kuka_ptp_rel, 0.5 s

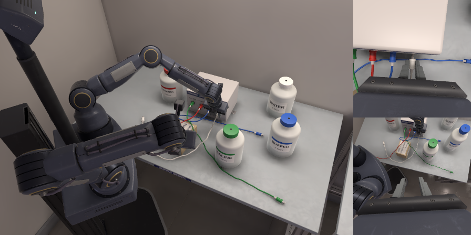R joints -25 -22 -31 101 -3 83 -66, 316 -302 456, 26 44 -86, 85 -52 0, 36. L joints -6 75 22 59 -69 61 91, 652 67 76, 25 21 -94, 64 -77 0, 15. Torso joints 591. Base. Camera 143 -836 1176, 21 65 -73, 92 -38 -7

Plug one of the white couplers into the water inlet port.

L: PTP_REL {A1 0.29, A2 0.25, A3 0.05, A4 -1.01, A5 0.22, A6 0.12, A7 -1.02}
L: GRIP(0.0)
